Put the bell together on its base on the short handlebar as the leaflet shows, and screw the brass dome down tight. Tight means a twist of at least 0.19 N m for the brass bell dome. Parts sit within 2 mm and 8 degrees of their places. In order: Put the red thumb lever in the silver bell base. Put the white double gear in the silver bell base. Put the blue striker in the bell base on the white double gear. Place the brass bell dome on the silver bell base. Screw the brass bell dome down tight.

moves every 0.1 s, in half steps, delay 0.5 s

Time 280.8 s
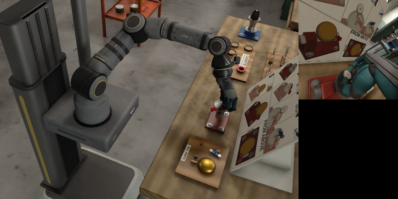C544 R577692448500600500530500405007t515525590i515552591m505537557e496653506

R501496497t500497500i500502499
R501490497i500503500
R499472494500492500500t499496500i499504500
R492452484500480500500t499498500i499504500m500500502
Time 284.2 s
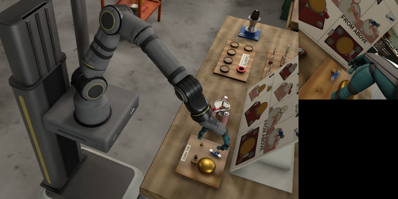C544 R561694410500600500588500453073t513494604i516586605m503573605e481625471

hold
hold
hold
hold
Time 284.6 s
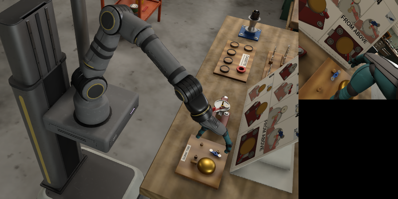C544 R561694410500600500588500453080t513490603i518589604m504589605e481625471

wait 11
R500510500t500509501i500491501m500496500
R500522500t500515501i500486501m500490500
R500530500t500516501i500485501m500488500
R500532500t500514500i500487500m500488500
R498532501500498500500t500513500i500487500m500488500
R497532499t500513500i500488500m500488500
R499528498t500511500i500489500m500488500
R499524498t500503500i500495500m500488500
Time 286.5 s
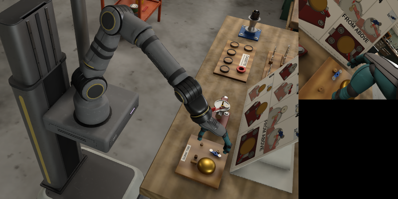C544 R561696410500600500588500453067t512500604i518578605m504583605e482625471

R497516502t500502500i500496500m500495500
R492508505t500502500m500495500
R485504507t501503500i500497500m500499500
R484504508t502515496i500489497m500495498
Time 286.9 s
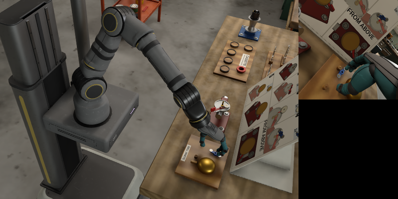C544 R560702410500600500589500454037t512516604i517563605m504568605e483625470

R484504508t503526491i500481494m500491497
R484504508t502525491m500491497
R484500508t499489503i500509503m500502502
R485496507503498501500
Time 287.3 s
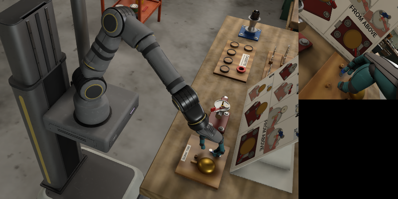C544 R560704411500600499589499454027t512519604i517558605m504559605e483625469

R492484503503484501500t499484505m500506502
R500474500500464500500
R507472496500438500500e504500469
R511478495500418500500
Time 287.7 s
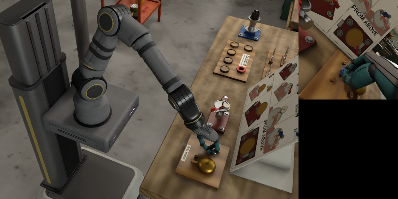C544 R557705412500600500589500454000t514539599i518546602m504551603e480624469

R515484493500406500500
R516486495502400499500
R513488494502398499500
R513490494502398499500
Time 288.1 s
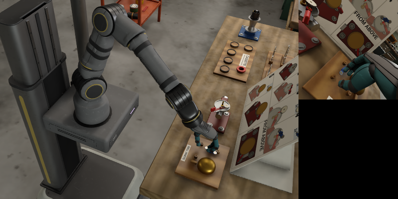C544 R556702413500600500594500466023t513522605i518557606m504557605e477623467

R513490494502400499500
R513490494503406501500
R507494496503434501500
hold
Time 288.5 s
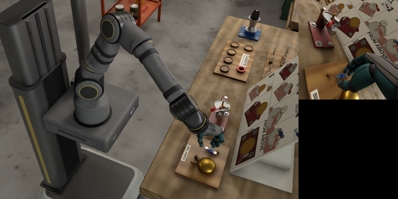C544 R558699412499600499598501521023t513521605i518557606m504558605e483625461

R500498500500490500500
R500498500
hold
R500504500500500500500
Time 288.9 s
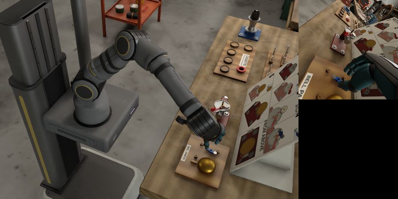C544 R560697412500600500569500572023t513521605i518557606m504558605e495634451

R503520501500494500500e513510501
R506538501500490500500
R506542501500490500500
R504534502
R501524502
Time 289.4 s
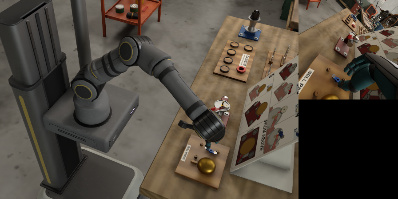C544 R560697411500600500562500578023t513521605i518557606m504558605e497637448

R500520500
R499514498
R499506498
hold
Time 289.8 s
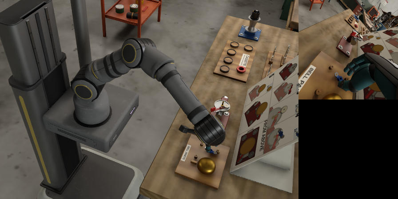C544 R561702412500600500559500581023t513521605i518557606m504558605e500639448

hold
R500500500t500504500i500496500m500498500
Rt500506500i500494500m500495500
R500502500t500506500i500494500
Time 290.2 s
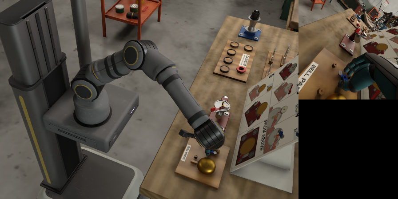C544 R561706412500600500558500581023t513521605i518557606m504558605e501640447

Rt500506500i500494500m500495500
Rt500505500i500494500m500495500
Rt500505500i500493500m500495500
Rt500506499i500493499m500495500
Rt500503499i500496499m500499500
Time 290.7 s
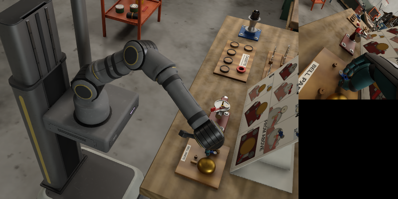C544 R561706412500600500558500581018t513524605i518554606m504556605e501640447

Rt501508498i500495498m500499499
R499494498t501510497i499495498
R501468502t501511497i499494498m500497499
R504438510500504500500t501509497
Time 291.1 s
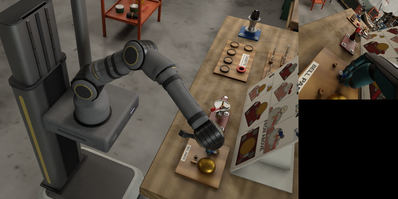C544 R561706412500600500558500581007t513529605i518549606m504550605e501640447

R510422531500530500500t500506499i500496499
R517422553500560500500t500504499i500496499
R523428571500582500500e425432580
R526434578500590500500t500506498
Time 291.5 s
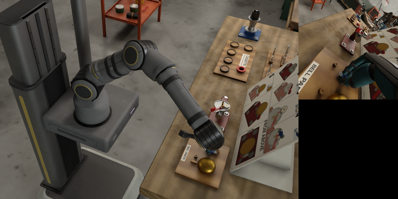C544 R561706412500600500558500581005t513530605i518546606m504550606e501640447

R529442583502592499500t500507497i500495498
R529452588500594500500t500508497m500497498
R530466592500594500500
R532480596499592498500
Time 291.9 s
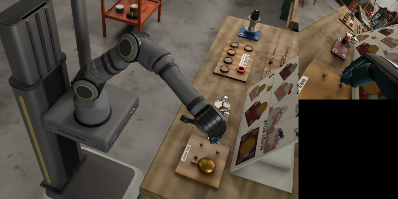C544 R563695416500600500570501572002t513532605i518546606m504549606e495634453

R533492590501586497500
R531498580500574496500e500508564
R521500553501548497500
R510500527499524498500
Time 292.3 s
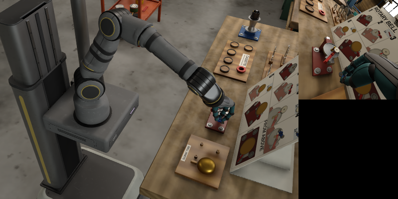C544 R567685431499600500597501524003t513531605i518546606m504549606e480624465

hold
hold
hold
R500500500499510498500
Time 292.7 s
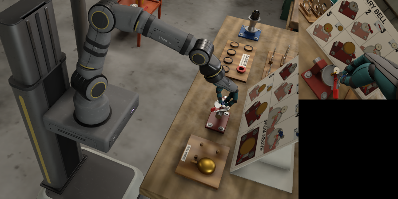C544 R573682446499600501596501472004t513530605i518546606m503549605e473622472

R500502500498522497500
R499502503497530495500
R499502503495530496500
R498502501496522498500
